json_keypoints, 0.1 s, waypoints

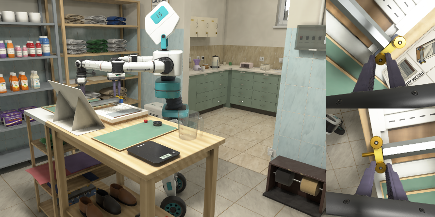R 436 28 104, 0 0 -100, 85 52 0, 23. L 624 245 103, 0 0 -100, -23 97 0, 23. Base. Camera -92 2108 572, 8 -96 -26, -100 -8 1
{"right": {"points": [436.2, 28.3, 223.7, 417.8, 16.6, 103.7, 454.8, 39.4, 103.7]}, "left": {"points": [623.3, 245.3, 223.3, 618.6, 265.9, 103.2, 628.5, 223.7, 103.4]}, "base": [0.0, 0.0, 0.000]}

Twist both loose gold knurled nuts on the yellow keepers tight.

{"right": {"points": [436.2, 28.7, 223.1, 420.1, 23.8, 103.1, 452.4, 33.3, 103.1]}, "left": {"points": [622.9, 244.6, 224.0, 623.5, 260.9, 103.9, 622.5, 227.2, 104.1]}, "base": [0.0, 0.1, 0.001]}
